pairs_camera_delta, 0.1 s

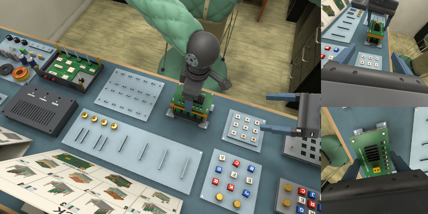R 103 -31 736, 2 51 86, -38 80 -47, 79. L 301 13 642, -84 -8 53, 38 -80 48, 96. Base. Camera 698, -1 -52 -86

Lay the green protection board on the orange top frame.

R: position x=+0 y=+0 z=+0 rotation rx=-0.4 ry=-0.2 rz=+0.1 grip=+14 | L: position x=+0 y=+0 z=+0 | base forward=+0 left=+0 turn_left=+0.0
